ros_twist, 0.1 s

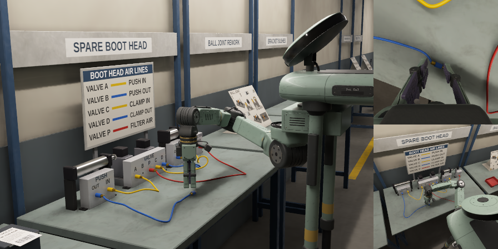R 553 168 59, 0 0 -100, 50 -87 0, 37. Base. Camera -225 1637 576, 46 -87 -18, -88 -47 -2

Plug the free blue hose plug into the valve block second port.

twist: {linear: {x: -0.009, y: -0.004, z: -0.006}, angular: {x: 0.01, y: 0.01, z: 1.05}}
gripper: {position: 0.034}
cmd_vel: {linear: {x: 0.000, y: 0.000}, angular: {z: 0.00}}
